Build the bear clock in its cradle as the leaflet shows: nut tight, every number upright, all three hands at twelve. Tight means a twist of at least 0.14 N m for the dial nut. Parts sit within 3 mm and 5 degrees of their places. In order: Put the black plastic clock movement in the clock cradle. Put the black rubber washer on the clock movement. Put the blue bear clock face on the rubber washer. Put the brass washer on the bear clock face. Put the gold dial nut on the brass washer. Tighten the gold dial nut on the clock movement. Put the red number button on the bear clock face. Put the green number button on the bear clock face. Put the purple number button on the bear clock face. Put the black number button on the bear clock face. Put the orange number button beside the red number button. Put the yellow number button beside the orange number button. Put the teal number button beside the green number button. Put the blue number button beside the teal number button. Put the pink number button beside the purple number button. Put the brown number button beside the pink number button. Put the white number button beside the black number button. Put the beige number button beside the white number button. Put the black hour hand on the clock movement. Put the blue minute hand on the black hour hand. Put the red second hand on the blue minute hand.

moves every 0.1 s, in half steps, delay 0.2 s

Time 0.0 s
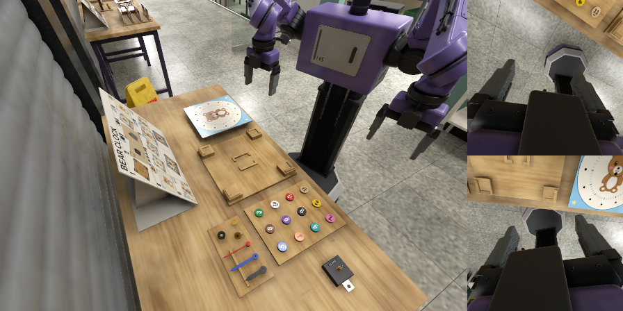C546 R519599427500600499430501571094e513530509 L597600356500600501428499570094e631511424

hold
B502500496
B508500484
B516500468
R494502500 L493502498 B524499453
L489502499 B531498441
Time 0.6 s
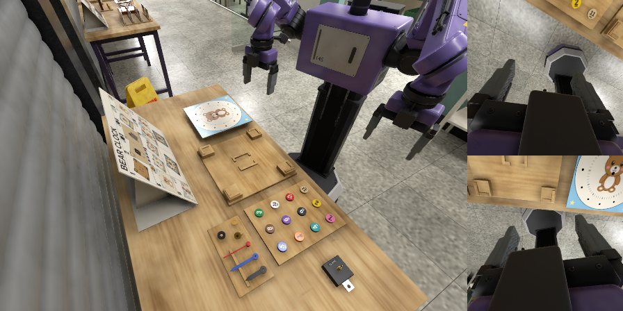C546 R517599429500600499432501573094e512530510 L592600355499600501430499572094e629511423

R491502502 B536498433
B538498429
B538497427
B537497428
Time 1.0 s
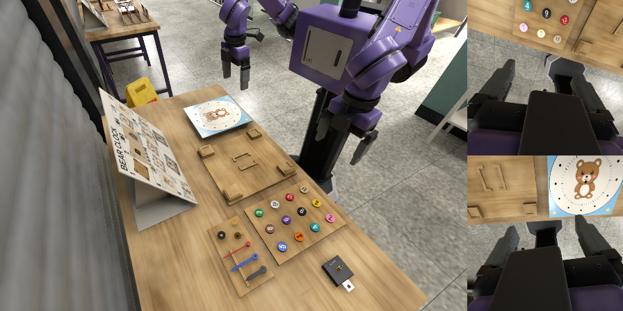C546 R495599439500600499445501584094e507530520 L556600353500600501444499583094e608511414

B534498436
R501500502 B529498447
B522499459
R506498498 B514499473
